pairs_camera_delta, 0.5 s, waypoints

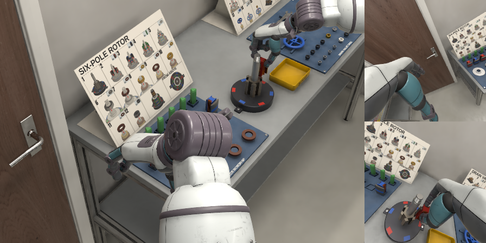R 278 -214 1747, -8 74 66, -76 -47 44, 9, tips 22 37 152, 23 79 154, 9 56 79. L -64 123 1004, 0 70 72, 86 37 -36, 119, tips 21 14 152, 30 -130 154, 6 -130 154. Camera 1242, 0 -70 -72

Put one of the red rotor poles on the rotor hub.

R: position x=+1 y=+6 z=+6 rotation rx=+0.0 ry=+0.0 rz=+0.0 grip=-9 thumb thumb_x=+3 thumb_y=+22 thumb_z=-7 index index_x=+4 index_y=-21 index_z=-7 middle middle_x=+0 middle_y=+0 middle_z=+0 | L: position x=+0 y=+0 z=+0
